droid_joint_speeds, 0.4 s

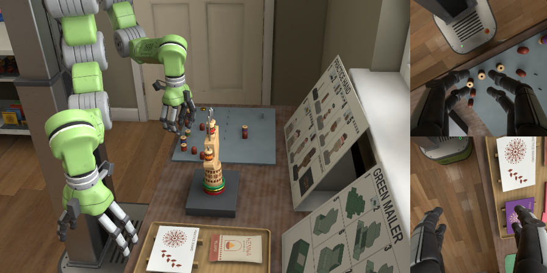R joints 72 -13 54 76 106 164 45, 200 -564 135, 0 1 -100, 98 -20 0, 126, tips 18 -74 147, 18 74 147, -18 74 147, -18 -74 147. L joints -49 -42 63 86 129 136 58, 265 -18 78, 0 0 -100, 50 87 0, 33, tips 18 24 147, 18 -24 147, -18 -25 146, -18 24 147. Torso joints 678. Base. Camera 533 -1164 771, -14 84 -53, 99 13 -5

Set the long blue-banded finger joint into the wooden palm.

[0.00, 0.00, 0.00, 0.00, 0.00, 0.00, 0.00, 0.00, 0.000, 0.000, 0.000, 0.000, 0.000, 0.000, 0.000, 0.000, 0.000, 0.000, 0.000, 0.000, 0.01, -0.06, -0.14, 0.13, 0.09, -0.13, 0.19, 0.74, 0.000, 0.000, 0.000, 0.000, 0.000, 0.000, 0.000, 0.000, 0.000, 0.000, 0.000, 0.000, 0.000, 0.000, 0.000, 0.000]
